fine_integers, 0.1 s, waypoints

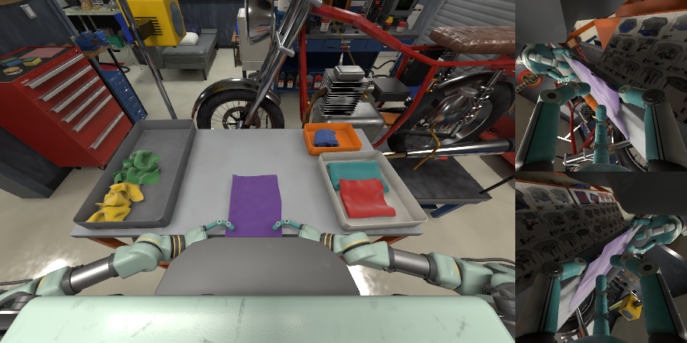R 283 -63 897, 30 83 -47, 16 44 88, 31, tips 0 -23 147, 21 12 147, -20 12 147. L 280 90 896, 31 -83 -47, -16 44 -88, 37, tips 0 26 146, 23 -13 146, -23 -13 146. Base. Head 0 52. Camera 98 0 1487, 61 0 -79, 0 -100 0
28337,-6265,89664,4349,25172,15072,3062,0,-2281,14676,2070,1184,14670,-2011,1170,14668,28041,9032,89638,-4537,25030,-15074,3680,0,2644,14625,2291,-1330,14621,-2276,-1312,14630,0,0,0,0,9067

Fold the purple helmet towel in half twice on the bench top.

28230,-6559,89450,4261,25208,15076,3015,0,-2237,14633,1881,1072,14639,-1899,1091,14610,27990,9351,89443,-4455,25103,-15037,2811,0,2229,14671,1971,-1121,14663,-1906,-1106,14673,-33,86,0,-10,9068
